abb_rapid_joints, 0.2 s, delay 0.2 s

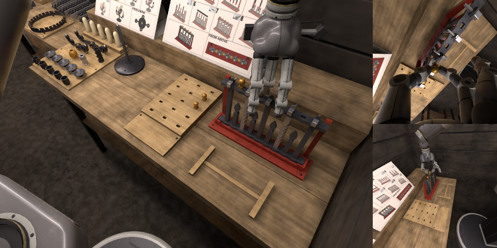R joints -6 47 -46 77 8 84 93, 647 -243 255, -4 -1 -100, -94 -35 5, 13, tips 0 -19 175, 30 94 176, 0 17 177, -30 95 176. Torso joints 834. Base. Camera 170 -303 668, 52 33 -79, 47 -88 -6
MoveAbsJ [-5.6,47.5,-45.8,77.4,7.9,83.7,93.3], vmax, fine, tool0;
g_MoveTo 13.1;
Set_thumb [0.0,-19.1,175.3];
Set_index [30.3,94.2,176.1];
Set_middle [0.0,17.2,177.4];
Set_ring [-30.3,94.8,176.2];
Set_torso [834.0];
Set_base [0.0,0.0,0.0];

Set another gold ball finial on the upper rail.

MoveAbsJ [-5.6,48.0,-45.4,78.1,8.8,82.3,93.3], vmax, fine, tool0;
g_MoveTo 0.0;
Set_thumb [0.0,-7.7,170.7];
Set_index [30.3,94.3,176.0];
Set_middle [0.0,0.2,170.4];
Set_ring [-30.3,94.6,176.3];
Set_base [0.1,0.0,0.0];
